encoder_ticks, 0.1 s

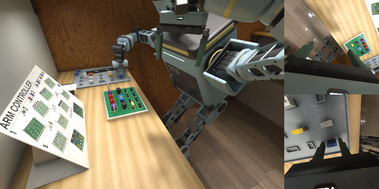R joints 112 92 -91 135 -97 83 -38, 332 -398 830, 0 -1 -100, -99 14 0, 43. L joints 162 52 -85 114 -49 112 -78, 354 241 1160, 0 0 -100, 52 -86 0, 110. Torso joints 355. Base. Camera 630 556 1293, -38 -75 -54, -89 45 0
3318,3093,1009,3585,940,2990,1615,43,3890,2644,1080,3347,1487,3317,1163,110,355,0,0,2048

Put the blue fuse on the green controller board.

3318,3093,1009,3585,940,2990,1615,21,3890,2644,1080,3347,1487,3317,1163,110,355,0,0,2048
